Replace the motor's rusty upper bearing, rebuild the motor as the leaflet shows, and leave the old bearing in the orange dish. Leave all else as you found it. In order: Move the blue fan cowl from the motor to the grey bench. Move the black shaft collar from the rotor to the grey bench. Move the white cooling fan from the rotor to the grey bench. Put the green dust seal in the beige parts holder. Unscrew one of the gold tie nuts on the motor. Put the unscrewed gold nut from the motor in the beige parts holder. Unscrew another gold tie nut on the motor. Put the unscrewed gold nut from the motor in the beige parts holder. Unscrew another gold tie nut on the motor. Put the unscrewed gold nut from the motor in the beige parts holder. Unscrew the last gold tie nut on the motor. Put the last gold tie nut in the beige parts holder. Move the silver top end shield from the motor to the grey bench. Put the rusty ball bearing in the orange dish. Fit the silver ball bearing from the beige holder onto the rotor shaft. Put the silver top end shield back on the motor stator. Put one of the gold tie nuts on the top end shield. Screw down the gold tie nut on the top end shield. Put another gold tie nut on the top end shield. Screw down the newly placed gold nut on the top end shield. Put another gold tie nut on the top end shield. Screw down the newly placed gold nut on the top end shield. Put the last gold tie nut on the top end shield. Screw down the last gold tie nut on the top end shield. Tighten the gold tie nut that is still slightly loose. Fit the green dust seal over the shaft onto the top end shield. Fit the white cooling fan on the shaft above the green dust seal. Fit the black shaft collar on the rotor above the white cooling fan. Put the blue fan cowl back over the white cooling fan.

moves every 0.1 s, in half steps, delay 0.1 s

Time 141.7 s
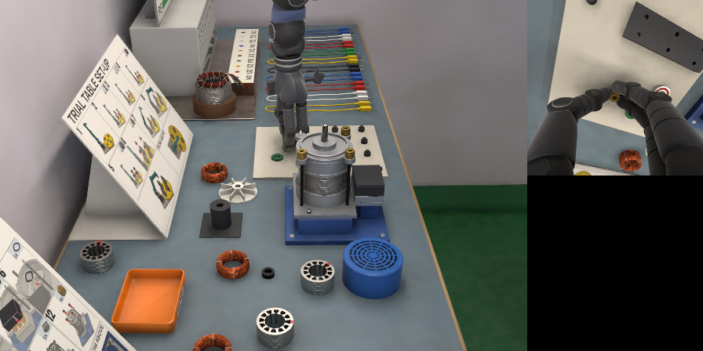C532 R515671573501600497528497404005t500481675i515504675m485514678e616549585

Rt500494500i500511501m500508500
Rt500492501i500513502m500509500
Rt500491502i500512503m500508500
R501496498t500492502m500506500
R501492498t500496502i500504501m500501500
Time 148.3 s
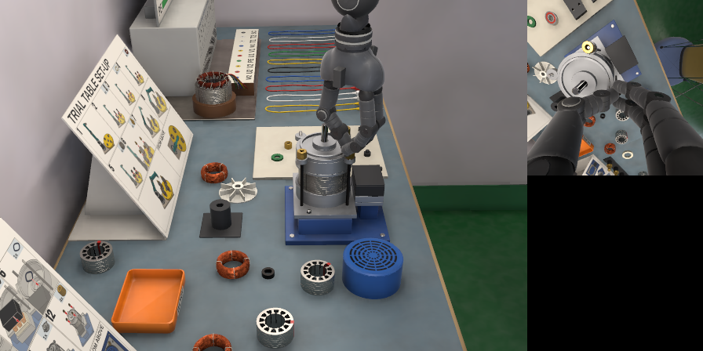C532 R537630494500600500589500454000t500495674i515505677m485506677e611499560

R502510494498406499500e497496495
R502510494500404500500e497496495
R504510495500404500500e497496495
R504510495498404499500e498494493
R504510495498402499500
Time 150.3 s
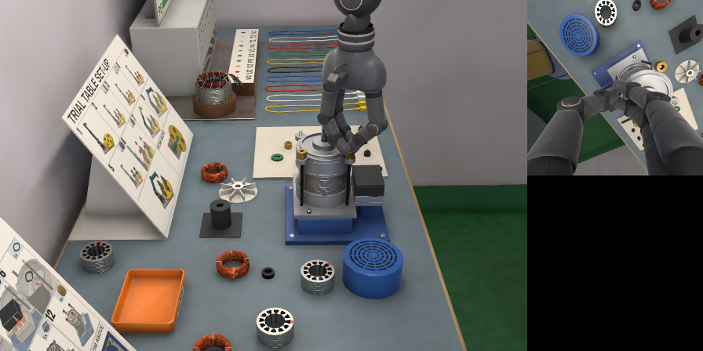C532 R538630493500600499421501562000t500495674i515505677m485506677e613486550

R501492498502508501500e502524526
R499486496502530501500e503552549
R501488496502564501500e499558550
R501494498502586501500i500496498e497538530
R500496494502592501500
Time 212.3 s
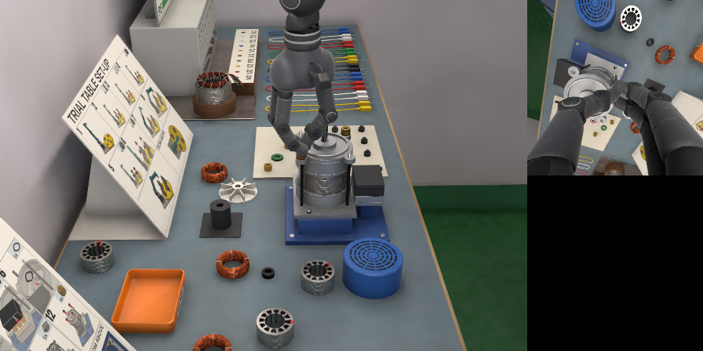C532 R517629495501600500410501456000t500495674i515507678m485506678e596522564

R498512499499404502500e503494499
R498512499499404502500e504494499
R498512499500404500500e502496501
R498512499500404500500t500502501i500497499m500496499e501494498
R499512497498404499500t500502500i500496498m500496498e503492499
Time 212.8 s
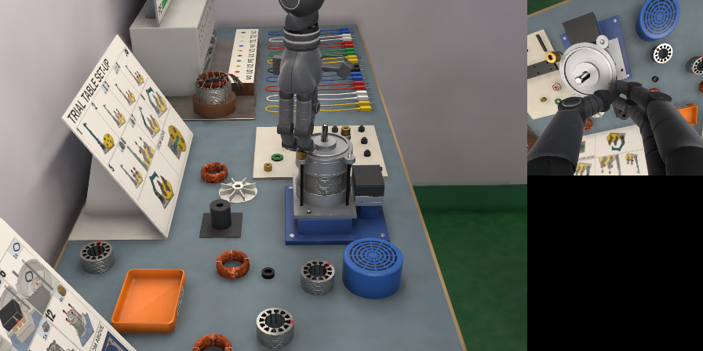C532 R516629496500600500479501402000t500496674i515507678m485507678e596517562

R499512497498404499500t500503500i500495498m500495498e503494499
R499512496499402502500t500501500i500497498m500497498e501494496
R499512496499404502500t500500501i500498499m500497499e501492496
R499512496500404500500t500500501i500497499e499492496
R500512494498404499500t500499501i500497499m500497499e499494496
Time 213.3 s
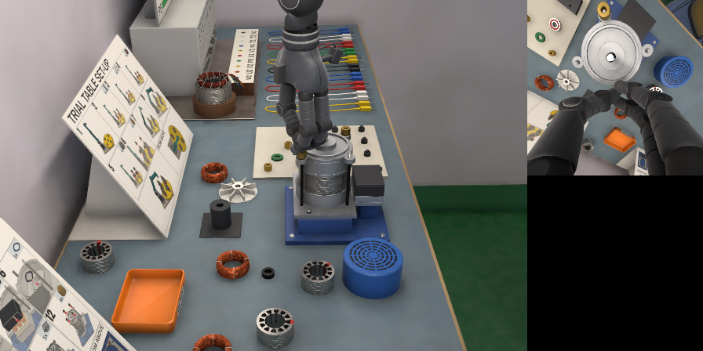C532 R515630496500600501564501423000t500497673i515507678m485507678e597513560

R502512494498404499500e500492494
R502512494500404500500t500500501m500496498e500492494
R504512495500404500500t500501500i500496498e498492493
R504512495500404500500t500498501i500497499m500497499e500492494
R503512497500404500500i500498499m500498499e498490493
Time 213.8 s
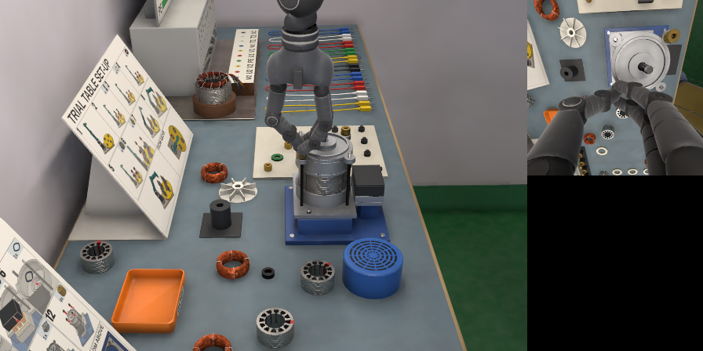C532 R515630495499600500600501503000t500497673i515507677m485507678e597507557

R505510497501404498500e498490493
R503510497501404498500e499490491
R503510497499404497500e499490491
R505510497498404499500e501488492
R504510499500404500500e499486489
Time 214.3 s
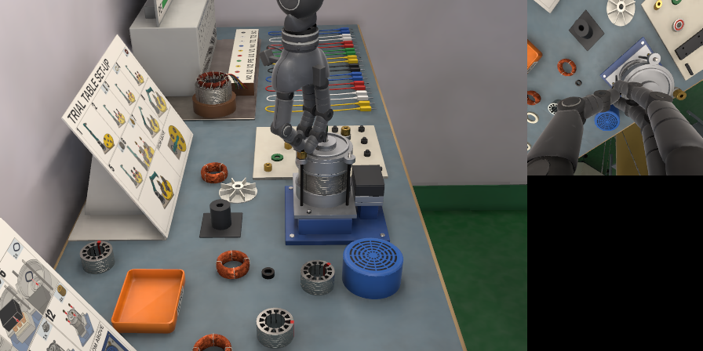C532 R515630494500600499560501580000t500496673i515507677m485507677e598502554

R504510499500404500500e497488489
R504510499500404500500e497488489
R504510501500404500500e498486487
R504510501500404500500e498486487
R504512501500406500500t500500501i500497499e498488487
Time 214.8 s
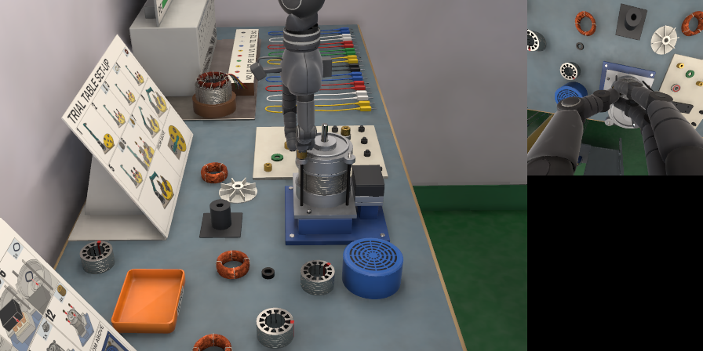C532 R516630494500600499474501596000t500496673i515507677m485507677e599496550

R504512501502406501500t500501501m500497499e497486484
R502512501502422501500t500502501i500496499m500496499e495490488
R502512501500458500500t500503500m500495498
Ri500495498
Rt500503500m500494498
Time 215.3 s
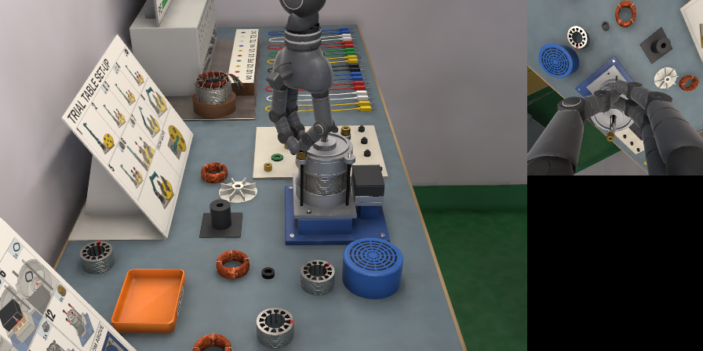C532 R516629494500600499429501570000t500496673i515507677m485507677e599492547

hold
R500506500502502501500
R500496500502508501500
R500490500502528501500
R501490498502562501500
R501494496502586501500m500495498e499520516
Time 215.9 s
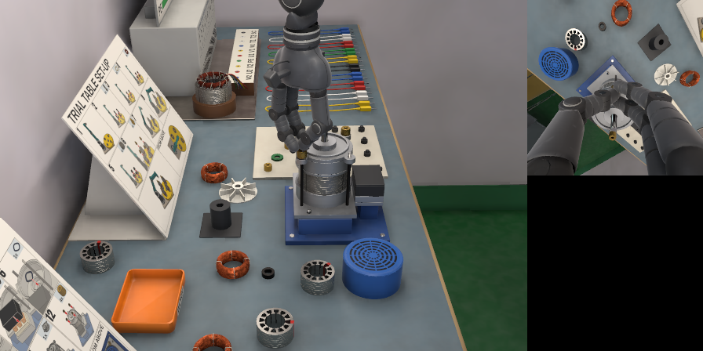C532 R516628495500600500442500581000t500496674i515507677m485506678e600494548

R501496496502596501500t500503499
R499498496500596500500
R499498496500596500500m500496498e494526519
R501498498502596501500
R499498497502596501500t500498501i500499500m500499500e493524515
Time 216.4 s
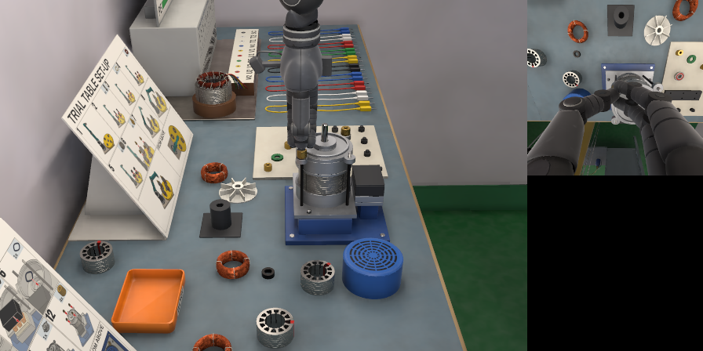C532 R516628495500600500529500596000t500496675i515507677m485506678e599500553

R501500498500596500500
R499498497500596500500i500499500m500499500e495524515
R500498500501596498500m500499499
R501496498500596500500
R501498498502598501500e496524513
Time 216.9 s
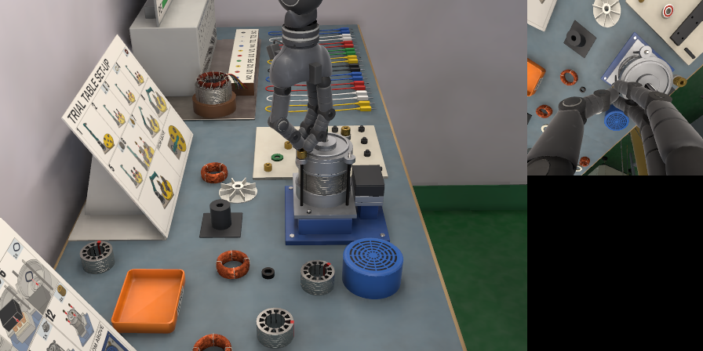C532 R515628495500600500594500534000t500495675i515507678m485507678e599506557

R501498498503596499500m500498499
R501498498501596498500e495520509
R501498498500596500500
R503498499502596501500
R504500499502594501500e496522511
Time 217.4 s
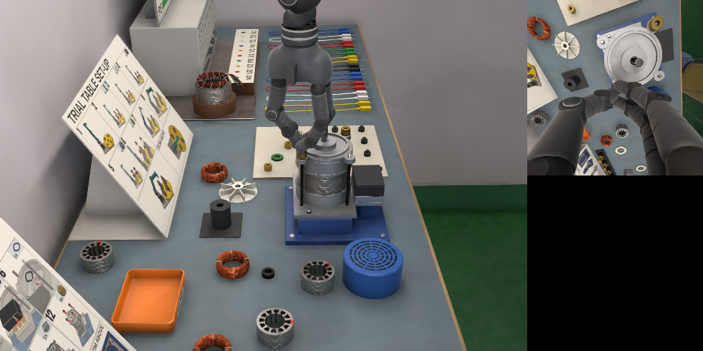C532 R515628495500600500583500445000t500495675i515507678m485507678e598511560

R503498497500594500500
R503498497500594500500e497520510
R503498497500592500500
R503496497501590498500
R503498499501592498500e496520507
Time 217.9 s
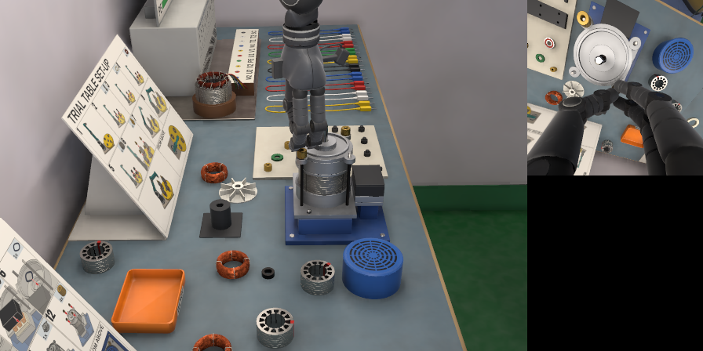C532 R516628495500600500509500400000t500495675i515507678m485507678e597516562

R501500496502592501500
R501498496502592501500
R503496497500592500500e499518510
R503498497500592500500
R504498495500592500500e498518508
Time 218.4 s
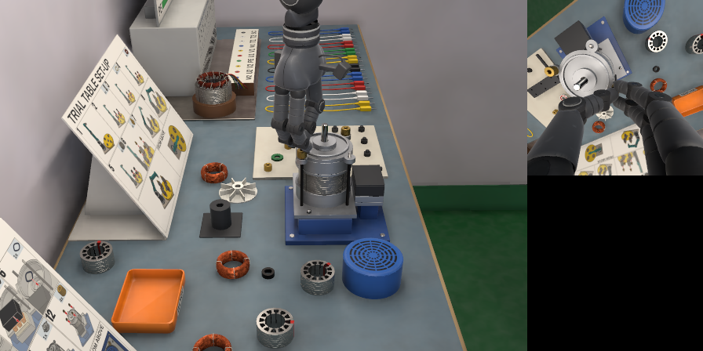C532 R516628495500600500428500430000t500495675i515507678m485507678e597520564

R502498494500590500500
R501496496500588500500e502486492
R501498496500590500500e503480490
R502496494502590501500
R501500496500582500500
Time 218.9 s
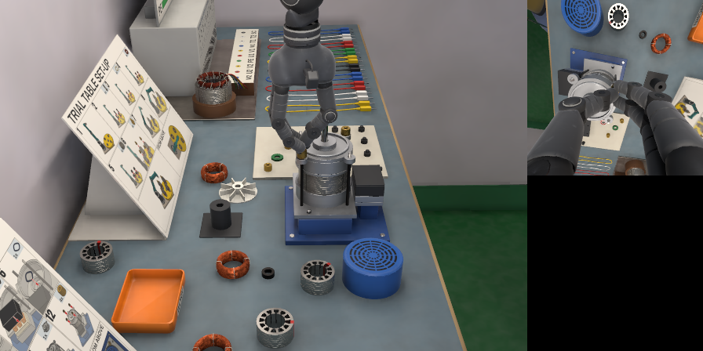C532 R516628495500600500401500511000t500495675i515507678m485507678e597520564

R501508498500548500500
R501514498500514500500e495526509
R501512496500488500500e496522507
R501514496500470500500t500502499i500496498m500496498e495514503
R501514498500440500500t500504499i500494498m500494498e499504502
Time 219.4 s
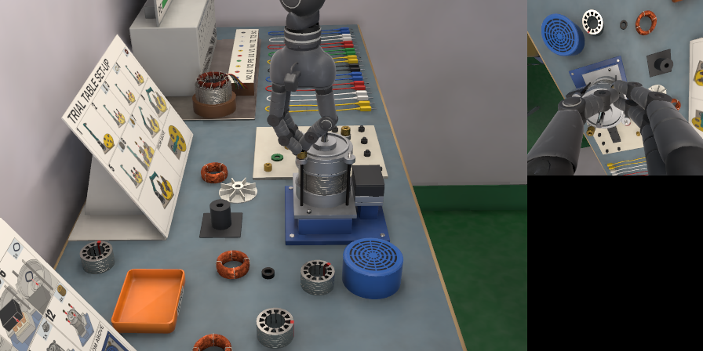C532 R517629495500600499406500533000t500496674i515507678m485507678e596523565

R500512500500416500500e502498501
R500512500500406500500i500495498e501496498
R500512500500404500500e501494498
R498512499499404502500m500496498e503494499
R498512499499404502500t500503500e503494499
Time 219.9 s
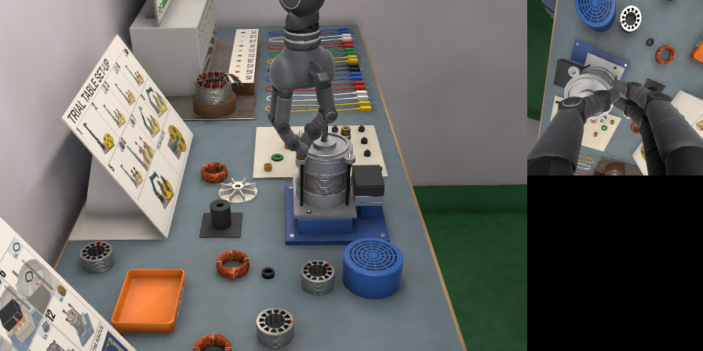C532 R517629495501600500410501456000t500496674i515506678m485506678e596519563

R498512499500402500500t500503499i500496498e499494496
R498512499500404500500t500502499e499494496
R499512497499404502500e503492497
R499512497499404502500i500496498e501492496
R499512497500404500500m500496498e499494496
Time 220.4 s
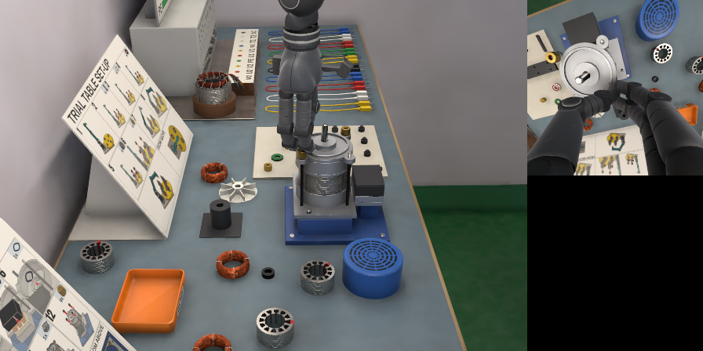C532 R516629496500600500479500402000t500496673i515506678m485506678e597514561

R497510495500404500500e499492496
R499510496500404500500t500501500e498492493
R499510496498404499500e500490494
R499510496498404499500i500497499m500497499e502490494
R501510496500402500500e500490494
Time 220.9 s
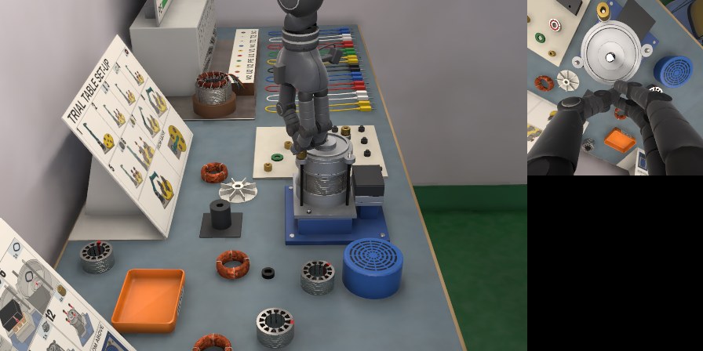C532 R516630495500600500564500423000t500497672i515507677m485506677e597509558

R502510494500404500500t500500501e498490493
R502510494500404500500e500490494
R502510494500404500500e500490494
R503510497498404499500e499490491
R503510497498404499500e499488491
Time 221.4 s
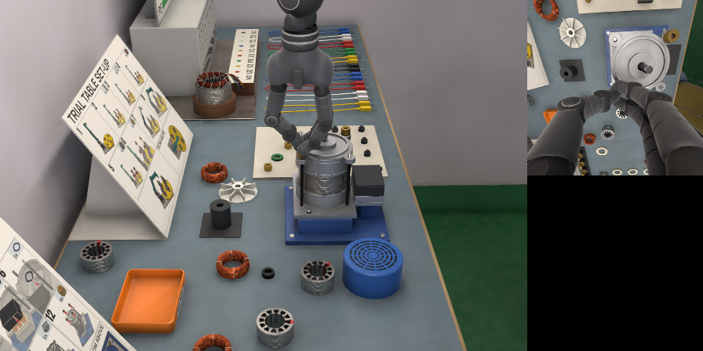C532 R515630495500600500600500502000t500497672i515507677m485507677e598504555

R503510497500404500500t500499501i500498499m500498499e499488489
R503510497500404500500t500497502i500499500m500499500e497488489
R503510497500402500500e497488489
R505510497500402500500i500499500m500499500e497488489
R504510499500404500500e498488487
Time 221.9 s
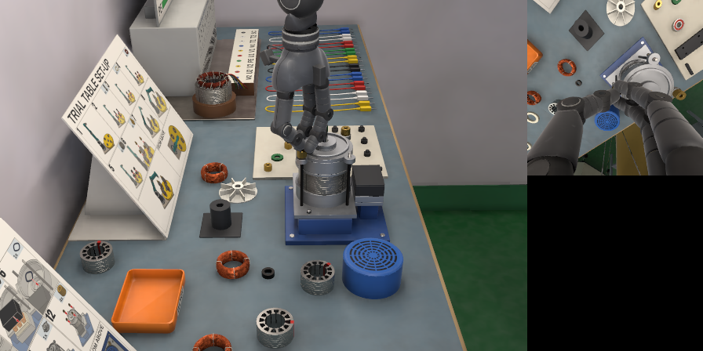C532 R516629494500600500560501580000t500496672i515507678m485507678e599498551

R504510499500404500500e498486487
R504510499500404500500t500498501i500499499e497486484
R504510499500404500500i500498499m500498499
R504510499500404500500t500500501i500498499
R504510499500404500500t500500501i500497499m500497499e495484482
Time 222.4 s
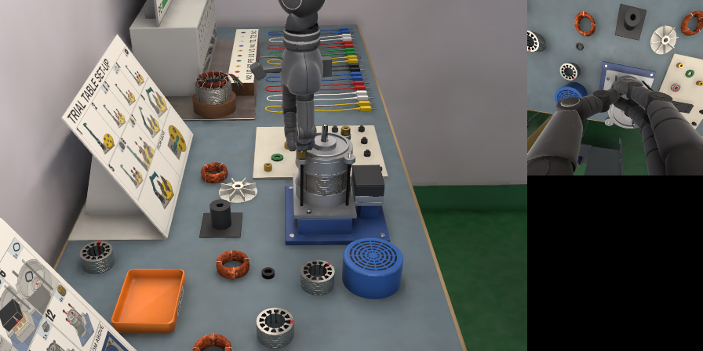C532 R516630494500600499474501597000t500496672i515507677m485507678e599492547

R504510499502408501500t500501501m500497499
R503510499502440501500t500502501i500496499m500496499
R502510501500478500500
R502510501500494500500
Rt500502500i500496498m500495498
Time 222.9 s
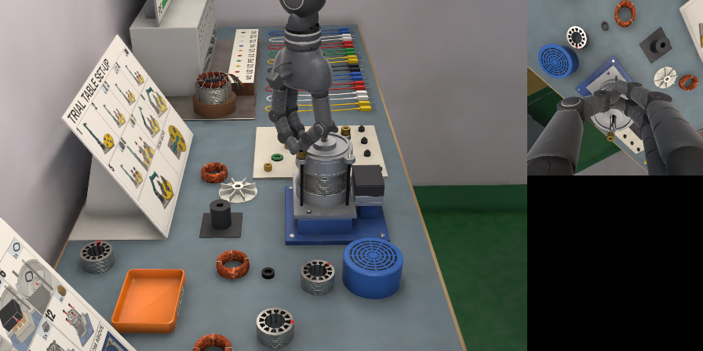C532 R516629494500600499429500570000t500496673i515507678m485506678e600489544

R502510501
R502500501502504501500i500495498
R502490501502514501500t500503500e502520520
R501490498500544500500t500504500m500495498e499540535
R501492496500578500500
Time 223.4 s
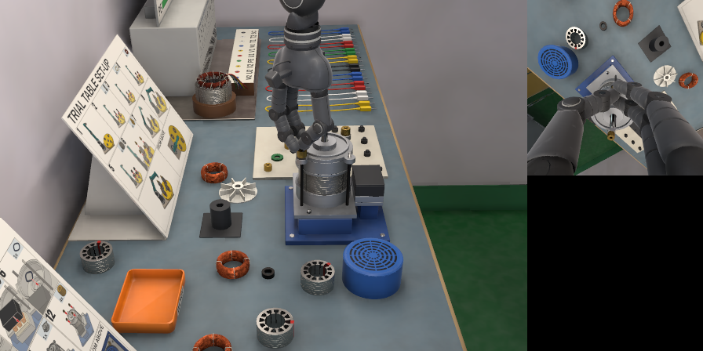C532 R516628495500600500436500577000t500496674i515506678m485506678e600493547

R499496496502592501500
R498496493502594501500t500501500i500496498m500496498
R500498494501596498500i500497498m500497498e493526517
R501498498501598498500i500497499m500497499
R501498498502596501500t500498501i500499499m500499499
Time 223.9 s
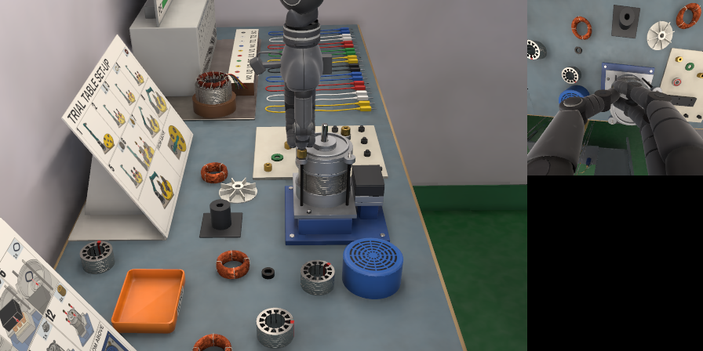C532 R516628494500600500520500598000t500496674i515507678m485507678e599500552

R501498498502596501500t500497501i500499500e495524515
R499498497500596500500m500499499
R499498497500598500500t500498501e494524513
R499498497502596501500m500498499
R501498498502596501500t500499501
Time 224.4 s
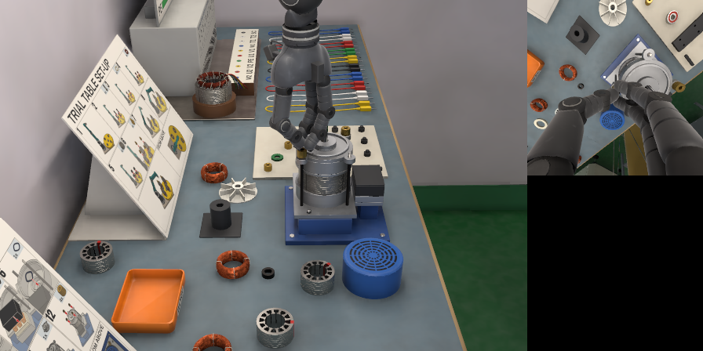C532 R515628495500600500590500543000t500495675i515507678m485507678e598505556

R503498499500596500500e496524513
R502498501501592498500e498510506
R501498498500588500500m500499500e497504501
R501498496502590501500
R503496499502596501500e496520511
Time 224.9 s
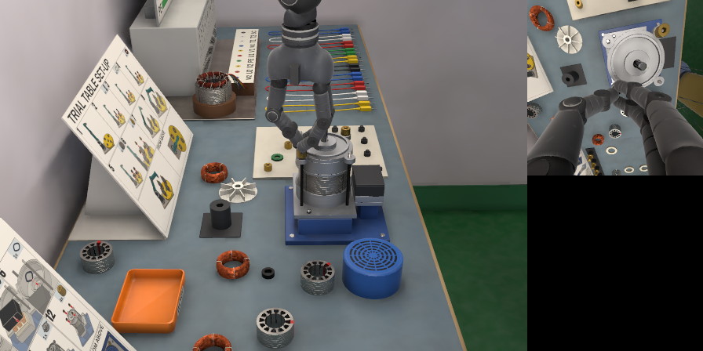C532 R516628495500600500590500456000t500495675i515507678m485507678e598508558

R503498499500596500500
R503498499500596500500m500498499e498524512
R503498499500596500500
R503498497501594498500e497520510
R501498496501592498500
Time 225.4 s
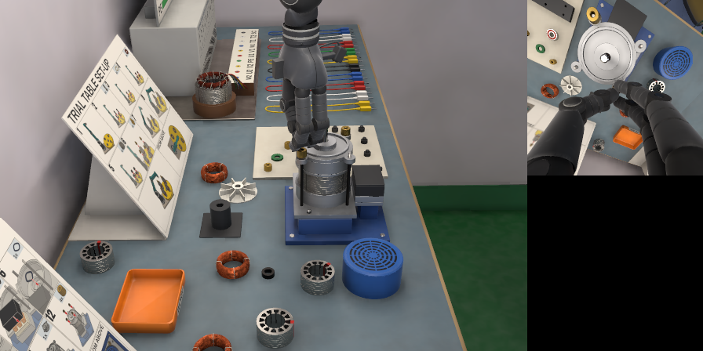C532 R516628496500600500519500402000t500495675i515507678m485507678e598514561

R501498496502592501500e497520510
R503498497502592501500
R504498495500592500500e497520510
R503498497500592500500
R503496497500592500500e501518511
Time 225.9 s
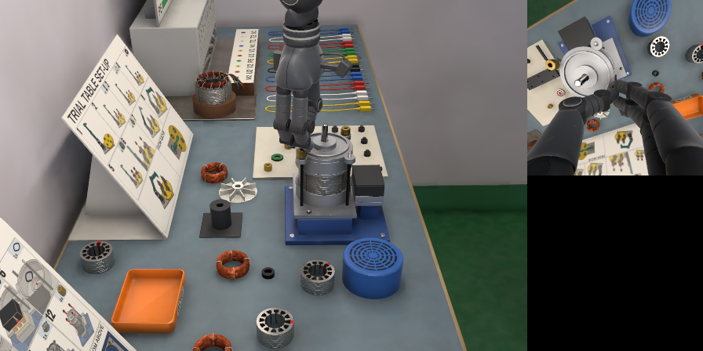C532 R516628495500600500436500423000t500495675i515507678m485507678e597518563

R501498496500592500500
R502498494500592500500
R502498494500590500500e498516506
R501498496500590500500
R502498494502592501500
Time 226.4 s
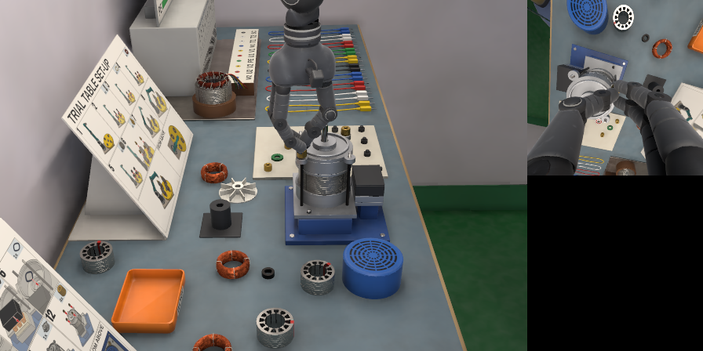C532 R516628495500600499400500501000t500495675i515507678m485507678e597522565

R501504496500568500500
R501512496500530500500
R501512498500498500500e494522506
R501512498500480500500t500500501i500497499m500497499
R501514498500456500500t500502500i500496498m500495498
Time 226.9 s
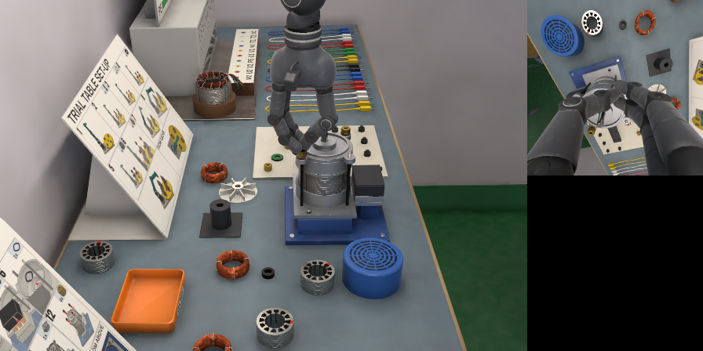C532 R517629495500600499407500536000t500496674i515507678m485507678e596526566

R500514500500426500500t500501500m500496498
R498514499500410500500t500500501i500497499m500497499e501496498
R498512499500404500500t500501500i500497498m500496498e501490496
R498512499502404501500e501494498
R498512499499404502500e503496499
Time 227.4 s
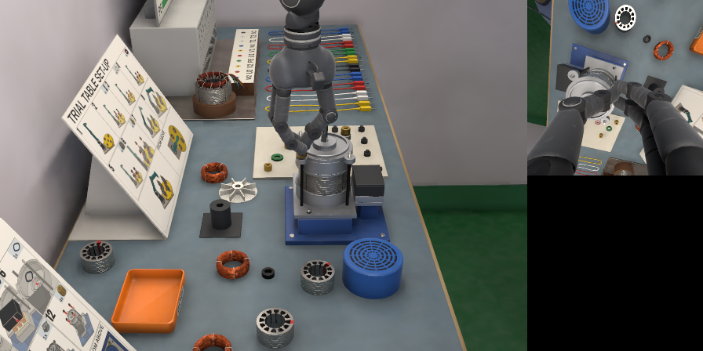C532 R517629495501600500407500464000t500496674i515507678m485507678e595523565

R498512499499402502500t500500501i500497499m500497499e504494499
R498512499500404500500e501496498
R499512497500406500500t500501500e501496498
R499512497499404502500i500496498m500496498e503494499
R499512497499404502500t500502500i500495498e503494499
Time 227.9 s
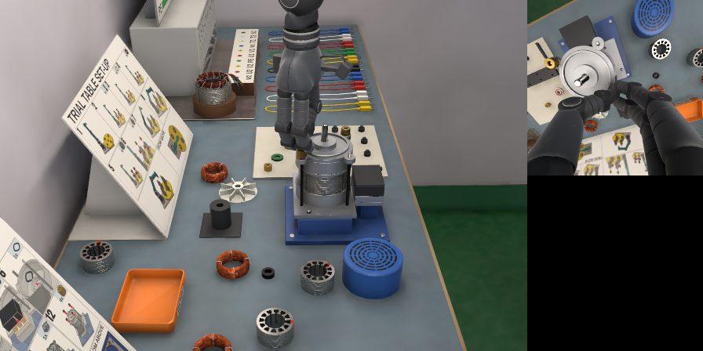C532 R516629495501600500470500405000t500496673i515507678m485507678e596519563

R499512497500404500500t500502500m500495498e499494496
R499512496498404499500e501494496
R499512496498404499500e501492496
R499512496500404500500e499492496
R500510494500404500500t500501500i500496498m500496498e499494496
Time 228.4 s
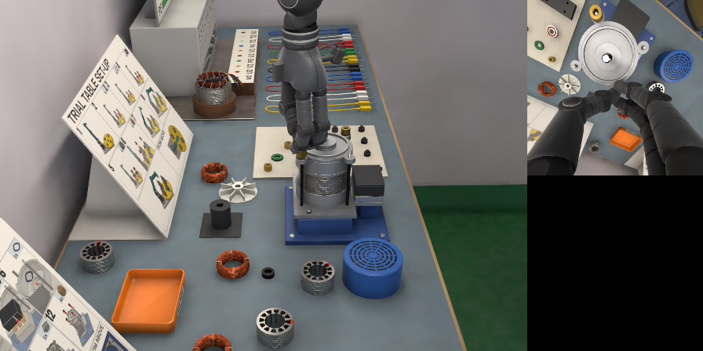C532 R516629496500600500557500418000t500497673i515507678m485507678e596514560

R502510494498404499500e501494496
R502510494498404499500e501492496
R504510495500404500500e499490496
R504510495500404500500t500497501i500498499m500498499e501490496
R504510495500404500500e500490494
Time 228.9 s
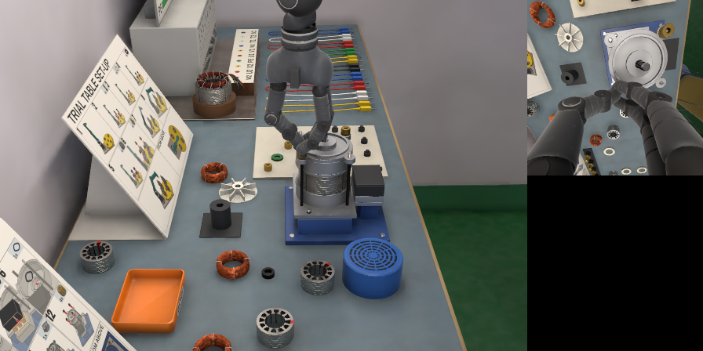C532 R515629495500600500600500494000t500497673i515507677m485507678e597509558

R503510497498404499500t500498501e501490492
R503510497498404499500t500499501
R503508497500404500500t500500501i500497499m500497499
R505508497500404500500t500501501i500496499m500496499e499486489
R504508499500406500500e500484487
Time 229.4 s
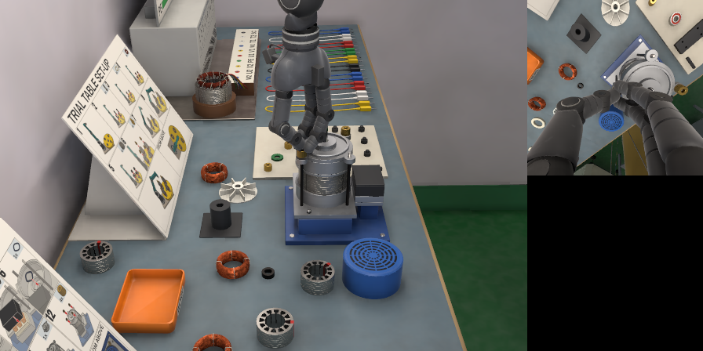C532 R515629494499600500567501575000t500497672i515507677m485507677e598503555

R504510499500406500500t500502501m500495498e499488489
R504510499500404500500i500495498e497488489
R504510501500404500500e497488489
R504510501500404500500e497488489
R502510501500404500500m500495498e498488487
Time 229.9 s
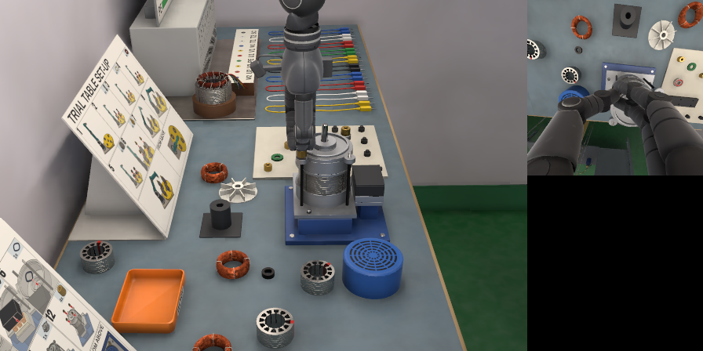C532 R516629494500600499483501599000t500497673i515507678m485507677e599498551

R502510501500404500500t500503500m500494498e497486484
R502510501502424501500
R500510500502460501500
Rt500503500i500495498
R500512500500496500500
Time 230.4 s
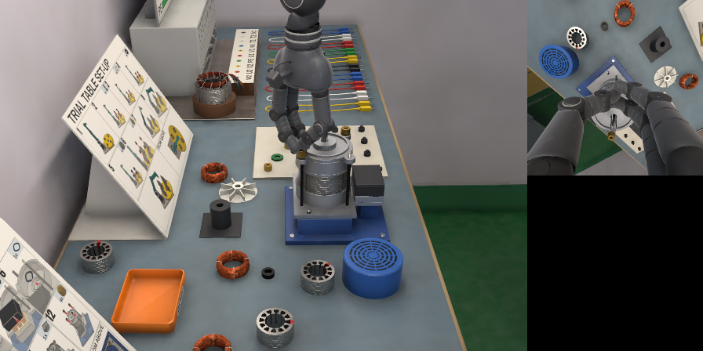C532 R516629494500600499429500571000t500496673i515506678m485506678e599494548

hold
hold
R500500500502506501500
R500490500502516501500
R501490498502548501500
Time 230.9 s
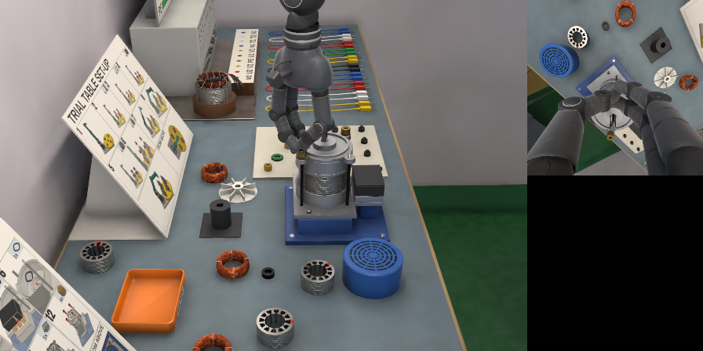C532 R516629495500600500431501573000t500496674i515506678m485506678e600494548

R501492496502580501500t500502500m500495498
R501496496502594501500i500496498m500496498e496524518
R499496496500596500500
R499498496500596500500t500501500i500497499m500497499e494524517
R499500497500596500500
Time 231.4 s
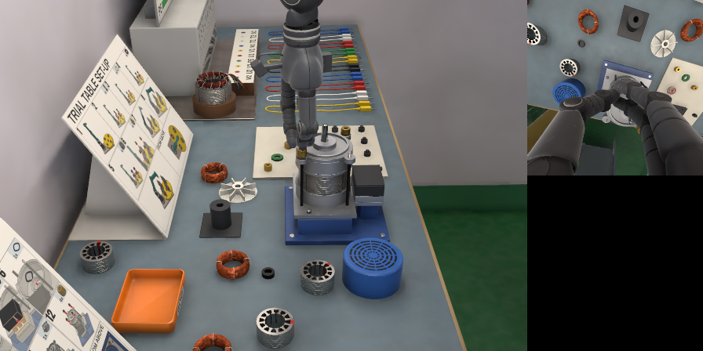C532 R516628495500600499503501600000t500496675i515507678m485507678e599499553

R501498498502596501500t500500501
R499498497502596501500t500497501i500499499m500499499e494524513
R501498498500596500500t500497501
R501496498500596500500t500497501e496524513
R500498500503596499500t500499501i500498499m500498499
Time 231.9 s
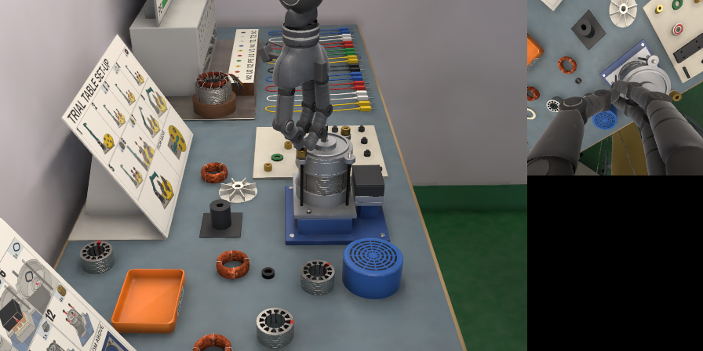C532 R516628495499600500582501557000t500495675i515507678m485507678e599505557

R499498497501596498500e493522510
R501498498500596500500
R503498499502596501500
R503500499502596501500t500498501e496522511
R501498498500596500500
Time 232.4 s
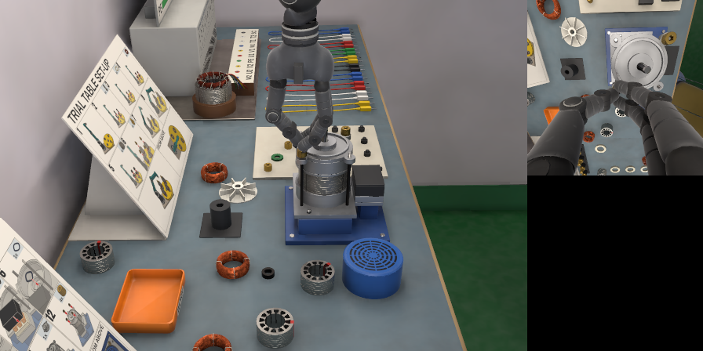C532 R516628495500600500595500468000t500495675i515507678m485507678e598511559

R503496497500596500500e497520510
R503498497501594498500
R503498497501592498500
R503500499502590501500e497520510
R503498497502592501500
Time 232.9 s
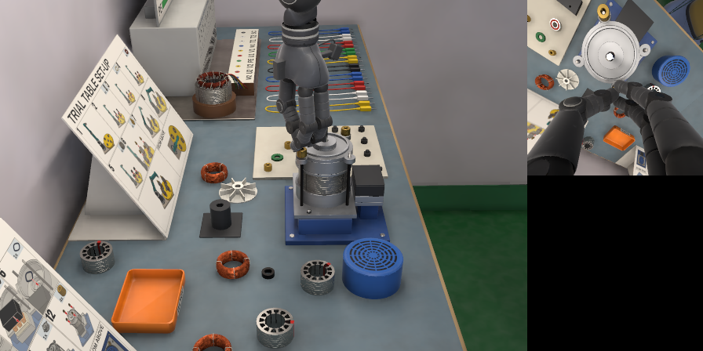C532 R516628496500600500533500406000t500495675i515507678m485507678e597516562

R503498497500592500500e498518508
R503498499500592500500
R501496496500592500500
R501498496500592500500e498518508
R503498497500590500500
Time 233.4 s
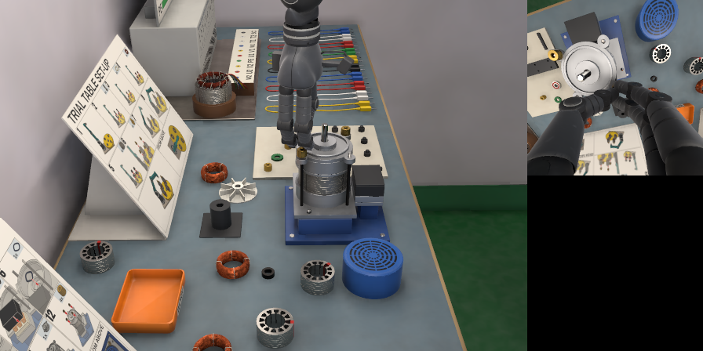C532 R516628495500600500448500415000t500495675i515507678m485507678e597520564

R504496495500590500500e502500501
R504498495501588498500e502482492
R502496494503590499500
R501498496502592501500e498512506
R501500498500592500500
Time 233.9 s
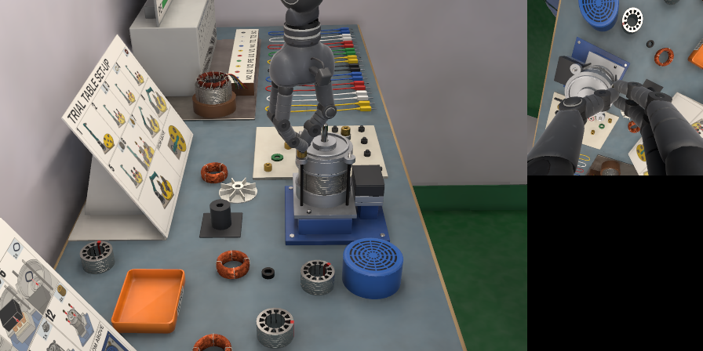C532 R516628495500600500401500485000t500495675i515507678m485507678e597519564

R501498496500590500500e499518508
R501504496500562500500e499508502
R501510496500526500500e502498501
R501512496500496500500e502486494
R501514496500478500500t500498501e500486494
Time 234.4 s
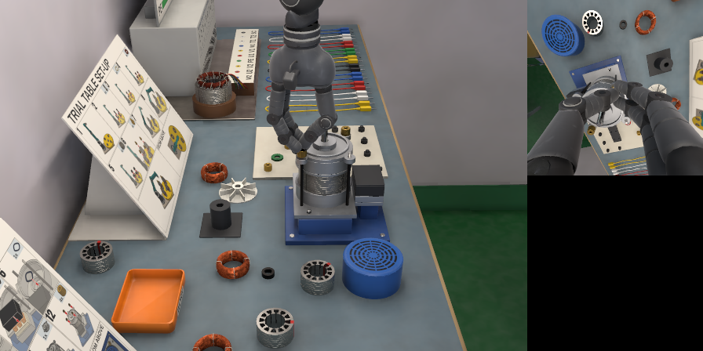C532 R517629495500600499408501539000t500496675i515507678m485507678e597518563

R501514498500452500500t500499500i500496499m500497499e501492496
R500512500499424502500t500502500i500494498m500494498e501496496
R500512500499410502500t500503500i500494498e504494499
R500512500500404500500m500495498e499492496
R500512500500402500500t500503499e498492493
